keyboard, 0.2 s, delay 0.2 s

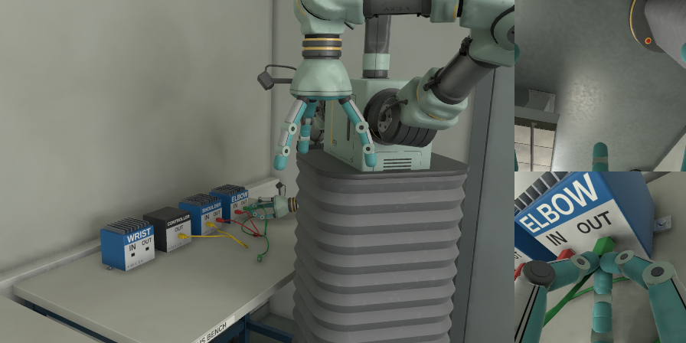R -13 580 1877, -97 16 16, 21 89 40, 3, tips 0 -10 146, 7 4 145, -7 7 146. L 98 142 752, 0 100 0, -19 0 98, 142, tips 0 82 147, 71 -41 147, -71 -41 147. Base. Camera 627, 0 22 98, 100 -1 0

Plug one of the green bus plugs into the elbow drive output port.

R> a1 z17 thumb 0 -11 2 index 13 8 3 middle -11 7 3
